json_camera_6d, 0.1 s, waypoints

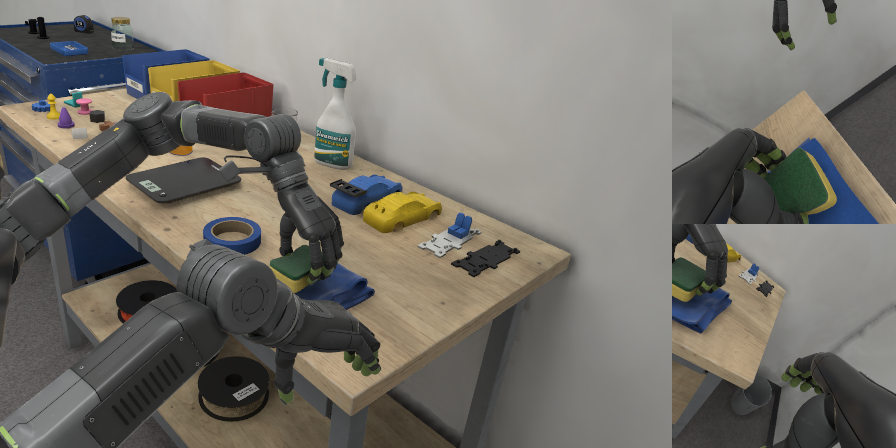R -18 180 702, 3 84 54, 81 -34 48, 80, tips 15 -1 124, 21 94 126, 4 95 126, -13 95 121, -28 96 107. L -54 74 971, -8 87 48, -71 -39 59, 48, tips 16 -9 125, 21 -73 126, 4 -71 126, -13 -68 122, -28 -67 109. Camera 595, 8 -88 -47
{"right": {"position": [-0.018, 0.180, 0.702], "rotation": [-0.590, -0.424, 0.687, 0.807, -0.343, 0.482], "gripper": 0.080, "thumb": [0.015, -0.001, 0.124], "index": [0.021, 0.094, 0.126], "middle": [0.004, 0.095, 0.126], "ring": [-0.013, 0.095, 0.121], "little": [-0.028, 0.096, 0.107]}, "left": {"position": [-0.054, 0.074, 0.971], "rotation": [-0.699, 0.297, -0.650, -0.711, -0.387, 0.588], "gripper": 0.048, "thumb": [0.016, -0.009, 0.125], "index": [0.021, -0.073, 0.126], "middle": [0.004, -0.071, 0.126], "ring": [-0.013, -0.068, 0.122], "little": [-0.028, -0.067, 0.109]}}

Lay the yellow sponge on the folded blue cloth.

{"right": {"position": [-0.018, 0.179, 0.702], "rotation": [-0.593, -0.426, 0.684, 0.805, -0.339, 0.487], "gripper": 0.080, "thumb": [0.015, -0.001, 0.124], "index": [0.021, 0.094, 0.126], "middle": [0.004, 0.094, 0.125], "ring": [-0.013, 0.094, 0.121], "little": [-0.028, 0.096, 0.107]}, "left": {"position": [-0.050, 0.088, 0.965], "rotation": [-0.692, 0.293, -0.660, -0.718, -0.380, 0.584], "gripper": 0.032, "thumb": [0.015, -0.016, 0.124], "index": [0.021, -0.069, 0.124], "middle": [0.004, -0.070, 0.124], "ring": [-0.013, -0.066, 0.122], "little": [-0.028, -0.067, 0.109]}}
